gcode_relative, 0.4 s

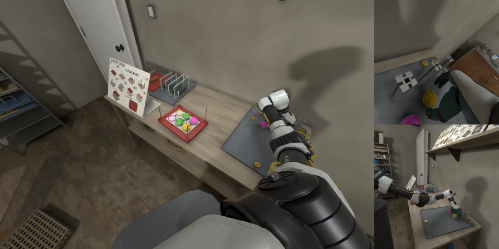R 263 -777 57, 0 0 -100, -67 -74 0, 59, tips 15 10 124, 23 85 126, 6 84 126, -9 40 66, -21 39 60. Base. Camera 75 -42 637, 58 -30 -76, -45 -89 1

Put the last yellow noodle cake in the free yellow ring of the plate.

G91 G1 X0.7 Y0.6 Z-21.8 A0.0 B0.0 C0.0 S52.2
M100 (thumb) -0.4 2.0 0.0
M100 (index) 0.0 -0.9 0.0
M100 (middle) 0.0 -1.4 0.1
M100 (ring) -0.9 -0.1 -0.5
